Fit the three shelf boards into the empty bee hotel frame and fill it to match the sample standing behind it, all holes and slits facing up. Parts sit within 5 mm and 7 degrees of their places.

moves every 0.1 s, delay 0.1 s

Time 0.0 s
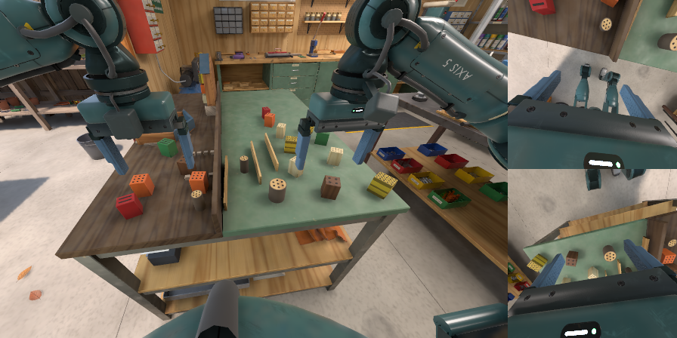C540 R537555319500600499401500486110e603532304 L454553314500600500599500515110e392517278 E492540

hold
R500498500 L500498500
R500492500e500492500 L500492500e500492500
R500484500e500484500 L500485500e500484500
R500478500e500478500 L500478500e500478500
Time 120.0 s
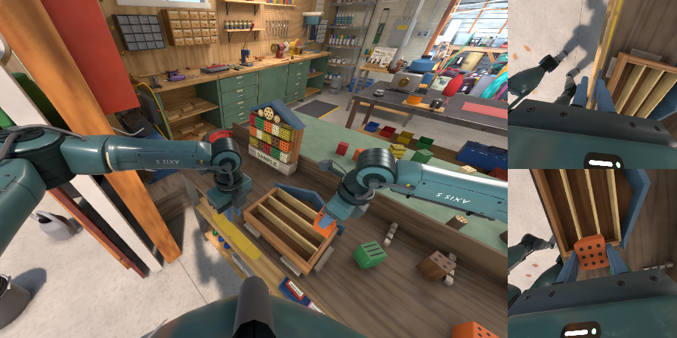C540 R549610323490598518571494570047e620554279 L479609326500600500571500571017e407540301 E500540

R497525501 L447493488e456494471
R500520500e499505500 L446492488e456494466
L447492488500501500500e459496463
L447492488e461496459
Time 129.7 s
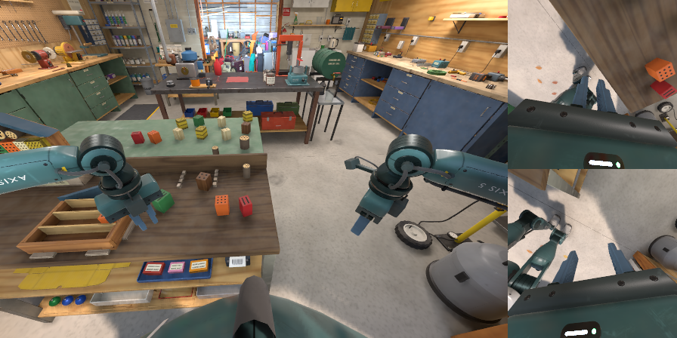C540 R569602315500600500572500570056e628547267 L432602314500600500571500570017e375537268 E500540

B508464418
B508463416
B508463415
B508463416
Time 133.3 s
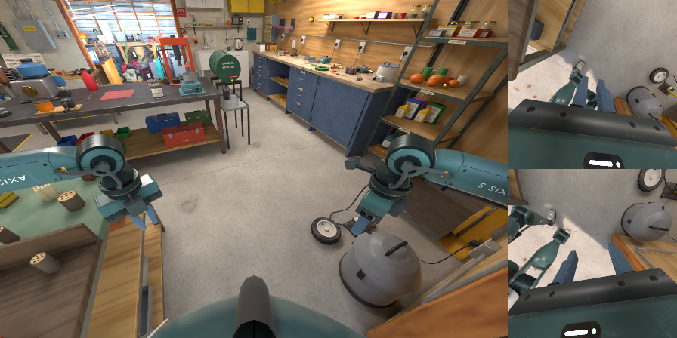C540 R569602315499600500572500570056e628547267 L432602314500600500571500570017e374537268 E500540

B576490556
B577490557
B576490555
B576490555
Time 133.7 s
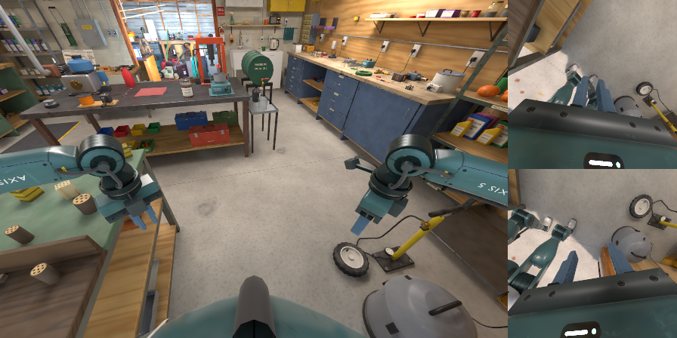C540 R569602315499600500572500570056e628547267 L432602314500600500571500570017e374537268 E500540

B576490556
B574490554
B572490553
B570490551
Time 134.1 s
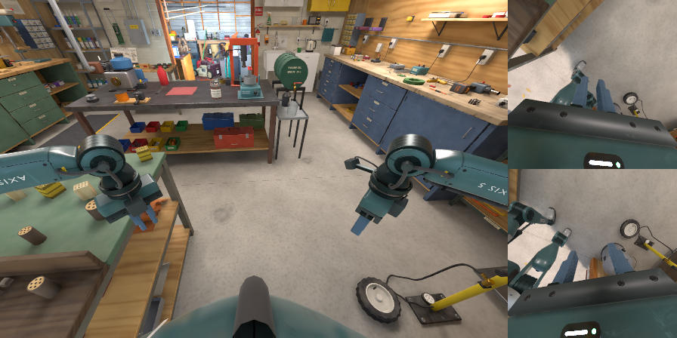C540 R569602315499600500572500570056e628547267 L432602314500600500571500570017e374537268 E500540

B567491549
B566491548
B562492545
B558492543
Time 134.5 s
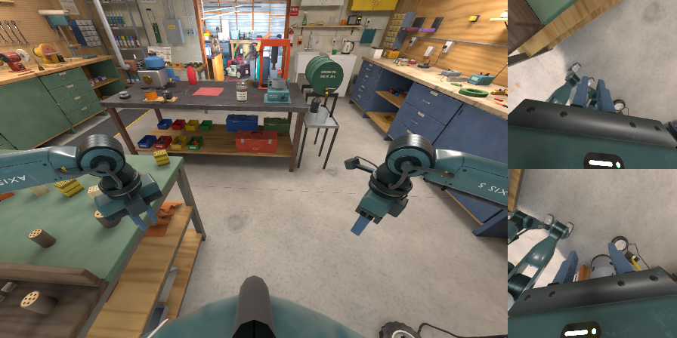C540 R569602315499600500572500570056e628547267 L432602314500600500571500570017e374537267 E500540

B554492540
B549492537
B546493534
B543493531
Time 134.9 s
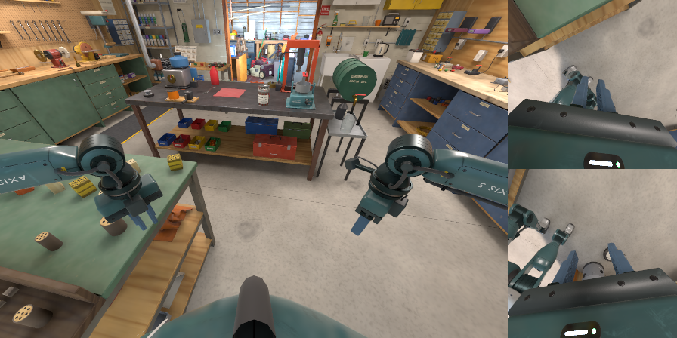C540 R569602315499600500572500570056e628547267 L432602314500600500571500570017e374537268 E500540

B537494527
B532495524
B527496520
B522496516
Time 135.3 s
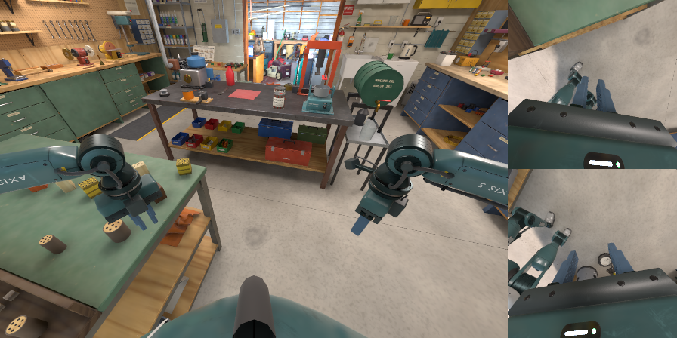C540 R569602315499600500572500570056e628547267 L432602314500600500571500570017e374537268 E500540

B516497512
B511498508
B506499504
hold
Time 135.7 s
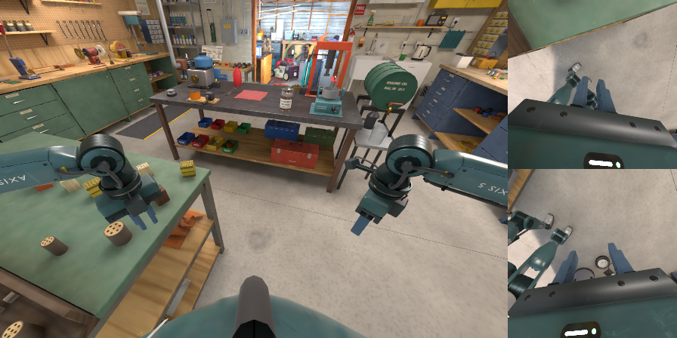C540 R569602315499600500572500570056e628547267 L432602314500600500571500570017e374537268 E500540

hold
hold
B503499502
B510498507
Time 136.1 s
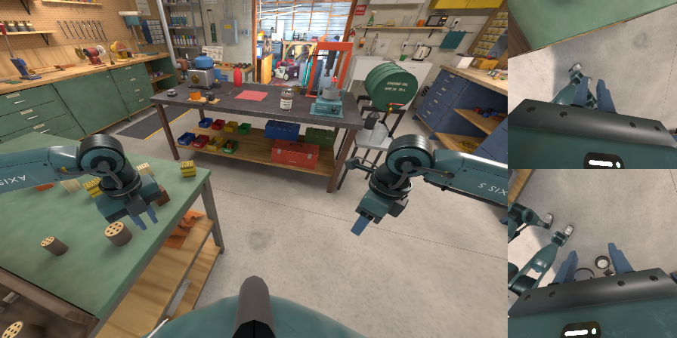C540 R569602315499600500572500570056e628547268 L432602314500600500571500570017e374537268 E500540

B521497514
B531495522
B541494528
B549493534
